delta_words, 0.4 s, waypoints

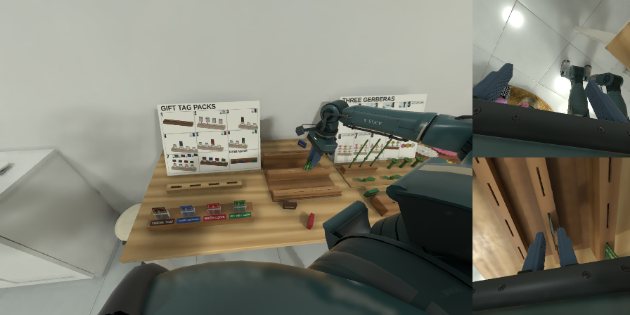R 305 431 460, 0 100 0, -10 0 100, 19. L -485 320 23, 0 100 0, 88 0 47, 110. Base. Head -28 42. Camera 533, 0 67 74, 100 0 0

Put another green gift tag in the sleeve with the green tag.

R right 0 close 19 L right 0 B500500500
